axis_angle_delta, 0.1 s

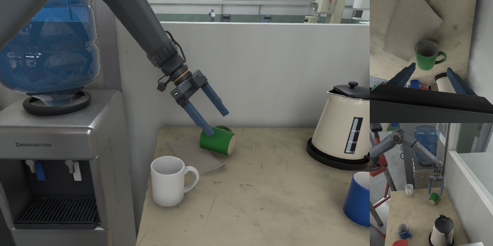R 765 127 101, 32 -58 -75, 95 24 21, 105. Camera 167 -319 439, 65 64 -42, 71 -71 1

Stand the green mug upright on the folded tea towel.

position: 0.1 -0.5 -1.7; rotation: -0.07 0.70 0.71 0.7; gripper: 12.8
